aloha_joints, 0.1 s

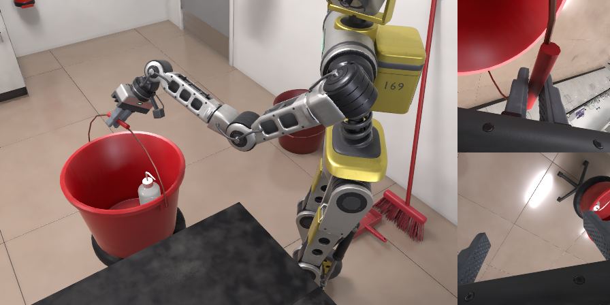R joints 150 50 -109 93 130 -115 46, 349 -265 1337, 0 0 -100, 0 100 0, 110. L joints 47 -10 -16 65 -23 -79 -23, 667 123 998, 64 25 -73, 42 68 61, 13. Torso joints 484. Camera 156 1048 1725, 14 -75 -64, -98 -19 1
[0.826, -0.181, -0.277, 1.138, -0.397, -1.384, -0.399, 0.12, 2.610, 0.871, -1.906, 1.628, 2.265, -2.008, 0.801, 1.00, 0.484]

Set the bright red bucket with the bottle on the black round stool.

[0.823, -0.179, -0.276, 1.137, -0.396, -1.379, -0.399, 0.29, 2.609, 0.870, -1.906, 1.626, 2.266, -2.008, 0.801, 1.00, 0.484]
